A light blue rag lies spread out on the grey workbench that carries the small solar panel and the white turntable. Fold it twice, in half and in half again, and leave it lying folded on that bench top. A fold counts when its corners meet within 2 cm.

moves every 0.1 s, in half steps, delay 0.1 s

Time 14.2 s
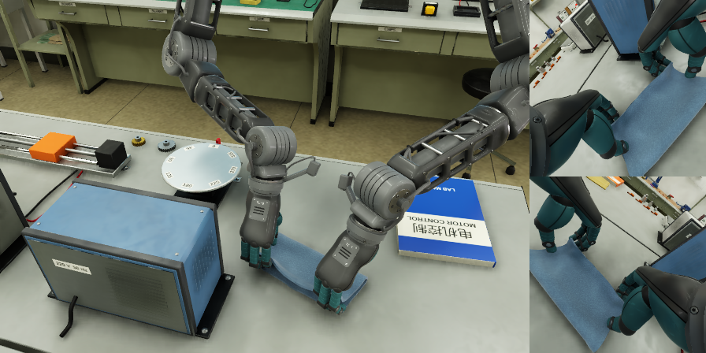C539 R498665396507598520466521408032t515523624i521571625m504571625r488569621e455600486 L530664370516598513576479562032t515477624i521429625m504430625r487431622e616589423

R500498500m500498500 Lm500501500
R498494499e494496495 L500494500t500499500
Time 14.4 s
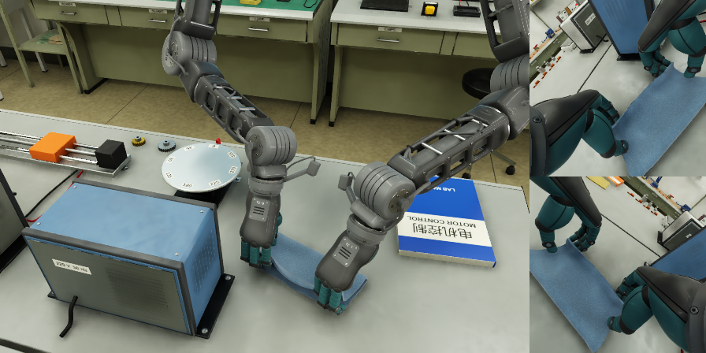C539 R498665396507598520466521408030t515524624i521570625m504569625r488569621e455600486 L530664370516598513576479562031t515476624i521430625m504431625r487430622e616589423

R497486497e490496493 L497476497
R497476497 L497458492501502503500
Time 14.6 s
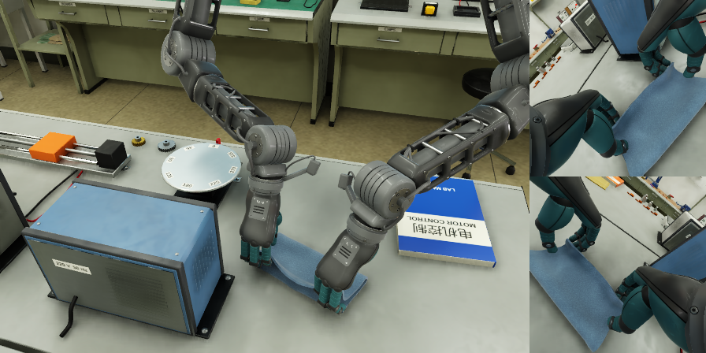C539 R498664395507598520466521408029t515525624i521569625m504569625r488569621e455599486 L530663371516598513576479562030t515476624i521431625m504431625r487430622e616589423

R498464495 L498448490500510504500
R501452498497498501500 L503452493499522506500
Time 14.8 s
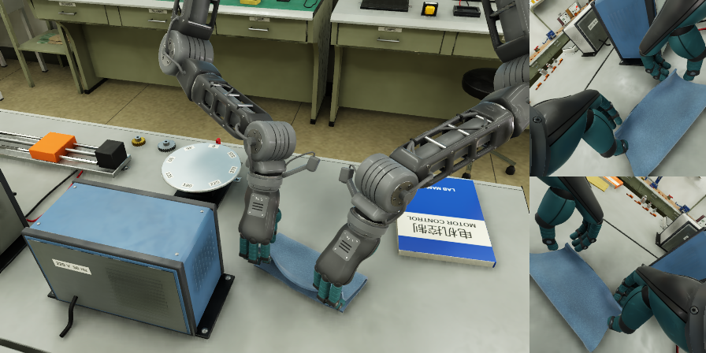C539 R497660395507598520466521408029t515525624i521569625m504569625r488569621e453599485 L529656369515598513578480560030t515476624i521431625m504431625r487430622e618587422

R506444507493494501500 L503472497500530509500
R511446518488490503500 L508494501500534509500
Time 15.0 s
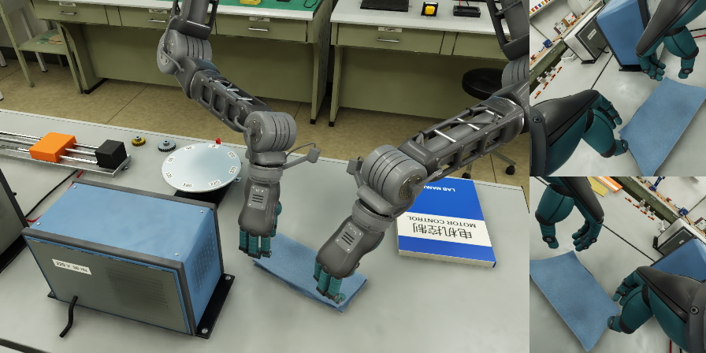C539 R498654395506598517468518407029t515525624i521569625m504569625r488569621e452599486 L530653369513599511584483551030t515476624i521431625m504431625r487430622e620585420

R517454530485486504500 L509504504500534509500
R521462536485486504500 L510504502500534511500
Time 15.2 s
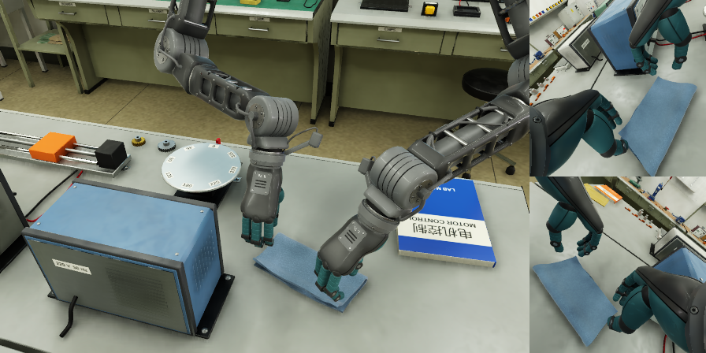C539 R499650397505599513471514405029t515525624i521569625m504569625r488569621e451599487 L530653369512599509589485543030t515476624i521431625m504431625r487430622e621584420

R520466538485486504500 L508502501500534511500
R510468537485484504500 L509502504500536511500
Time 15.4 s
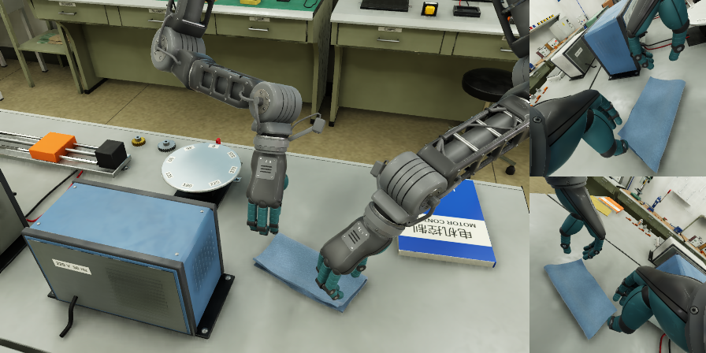C539 R501646401503600508476508403029t515525624i521569625m504569625r488569621e448599490 L531653369509599508594489531030t515476624i521431625m504431625r487430622e622583420

R486470540488484503500e453486536 L509504504500536509500
R465472539493484501500e440476536 L507504503500534509500
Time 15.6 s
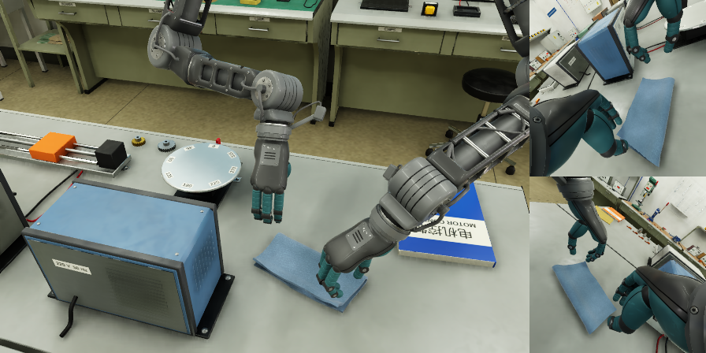C539 R501641406501600501483501402029t515525624i521569625m504569625r488569621e443598496 L532654370506600506599493516030t515476624i521431625m504431625r487430622e623582419

R449478534497486501500 L505502502500534511500
R445482530500488500500 L508502501500536511500
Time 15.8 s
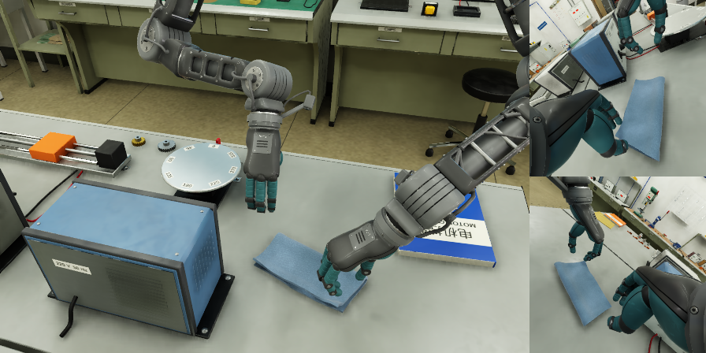C539 R498639409500600500487500401029t515525624i521569625m504569625r488569621e440596498 L533654370504600506600496507030t515476624i521431625m504431625r487430622e623582419

R445482530500488500500 L510502502500536509500
R443482529500488500500 L508502501500534509500
